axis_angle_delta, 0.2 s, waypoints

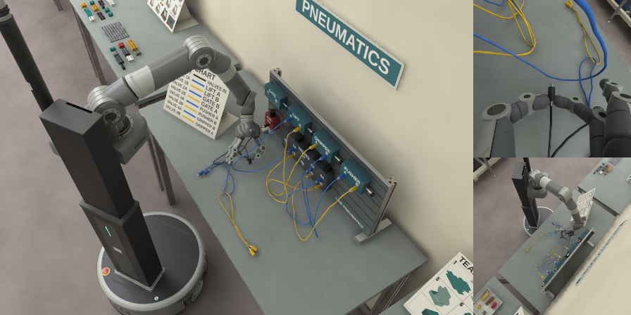R 378 -424 53, -57 -33 -75, -60 79 12, 6, tips 0 -17 158, 30 96 176, 0 12 161, -30 96 176. Base. Camera -719 -960 1515, 57 31 -76, 46 -89 -2

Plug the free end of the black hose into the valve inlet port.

position: 0.0 0.0 0.0; gripper: 0.0; thumb: 0.0 1.0 -0.6; index: 0.0 -0.1 0.1; middle: 0.0 -1.7 -1.0; ring: 0.0 0.0 0.0
base: 0.0 0.0 0.0
